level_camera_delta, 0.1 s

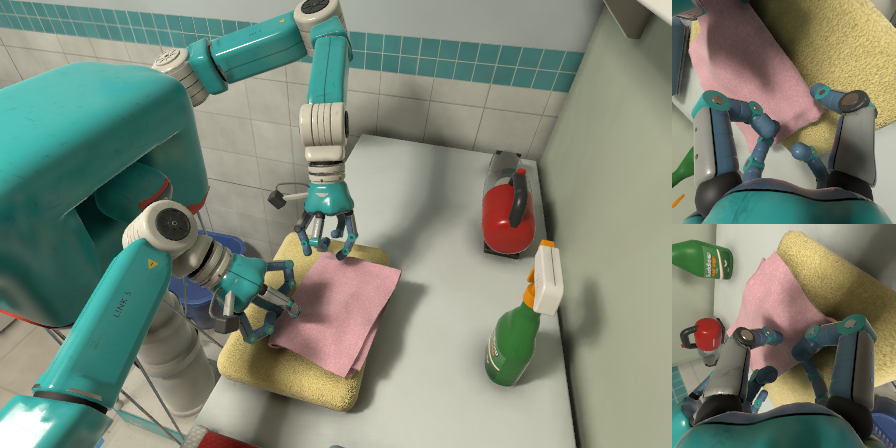R -67 468 339, 69 72 -1, -61 59 52, 38, tips 0 -11 119, 19 0 91, 0 41 122, -19 0 91. L -6 466 462, 5 91 -40, -92 20 33, 46, tips 0 45 123, 19 0 91, 0 -15 123, -20 0 91. Camera 568, 0 66 76, 100 0 0

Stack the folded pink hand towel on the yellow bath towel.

R500500500500500500505t500500500i500500500m500505502r500500500 Lt500500500i500500501m500500500r500500500
